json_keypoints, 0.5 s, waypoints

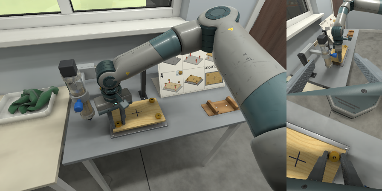R 508 1 58, 0 0 -100, -24 97 0, 36. L 402 311 391, 37 -82 -44, -91 -41 0, 110. Base. Head -14 44. Camera 134 -17 574, 70 -17 -70, -24 -97 0
{"right": {"points": [507.6, 0.8, 177.6, 514.7, -26.1, 57.5, 501.3, 28.1, 57.6]}, "left": {"points": [358.1, 409.5, 443.8, 343.1, 284.5, 391.1, 461.5, 338.0, 390.8]}, "base": [0.0, 0.0, 0.000], "head": [-0.243, 0.767]}

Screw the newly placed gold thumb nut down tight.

{"right": {"points": [506.5, 0.9, 177.5, 531.9, -12.0, 57.6, 482.6, 14.2, 57.4]}, "left": {"points": [357.9, 409.5, 443.7, 342.9, 284.6, 391.0, 461.4, 338.1, 390.7]}}
